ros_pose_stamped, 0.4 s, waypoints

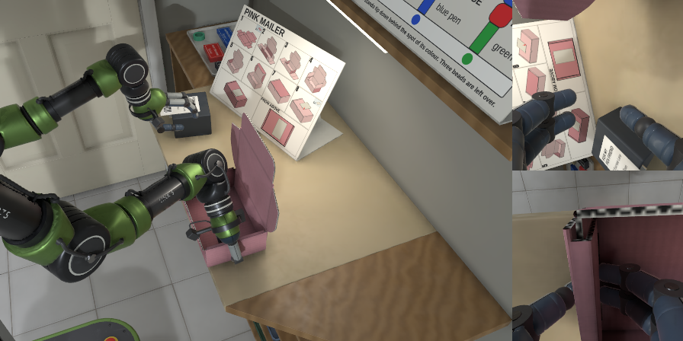R 505 -39 17, 12 -2 -99, -3 100 -2, 3, tips 0 -13 142, 12 7 143, -12 6 142. L 505 304 160, 75 6 -66, -67 8 -74, 40, tips 0 30 146, 12 -28 147, -12 -28 147. Base. Camera 293 -685 961, 27 66 -70, 93 -38 1
right_pose: {position: {x: 0.5049, y: -0.0393, z: 0.0171}, orientation: {x: -0.017, y: 0.998, z: -0.011, w: 0.060}}
right_gripper: {position: 0.0030}
right_thumb: {thumb_x: 0.0000, thumb_y: -0.0134, thumb_z: 0.1423}
right_index: {index_x: 0.0115, index_y: 0.0074, index_z: 0.1425}
right_middle: {middle_x: -0.0115, middle_y: 0.0062, middle_z: 0.1425}
left_pose: {position: {x: 0.5052, y: 0.3045, z: 0.1597}, orientation: {x: -0.625, y: 0.664, z: -0.258, w: 0.318}}
left_gripper: {position: 0.0402}
left_thumb: {thumb_x: 0.0000, thumb_y: 0.0296, thumb_z: 0.1458}
left_index: {index_x: 0.0115, index_y: -0.0278, index_z: 0.1467}
left_middle: {middle_x: -0.0115, middle_y: -0.0276, middle_z: 0.1465}
base: {forward: 0.0000, left: 0.0000, turn_left: 0.000}

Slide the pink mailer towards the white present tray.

right_pose: {position: {x: 0.5376, y: 0.0054, z: 0.0143}, orientation: {x: -0.037, y: 0.997, z: -0.008, w: 0.060}}
right_gripper: {position: 0.0000}
right_thumb: {thumb_x: 0.0000, thumb_y: 0.0114, thumb_z: 0.1291}
right_index: {index_x: 0.0115, index_y: -0.0093, index_z: 0.1347}
right_middle: {middle_x: -0.0115, middle_y: -0.0082, middle_z: 0.1352}
left_pose: {position: {x: 0.4778, y: 0.4205, z: 0.1641}, orientation: {x: -0.853, y: 0.269, z: -0.223, w: 0.386}}
left_gripper: {position: 0.0405}
left_thumb: {thumb_x: 0.0000, thumb_y: 0.0299, thumb_z: 0.1459}
left_index: {index_x: 0.0115, index_y: -0.0283, index_z: 0.1462}
left_middle: {middle_x: -0.0115, middle_y: -0.0280, middle_z: 0.1460}
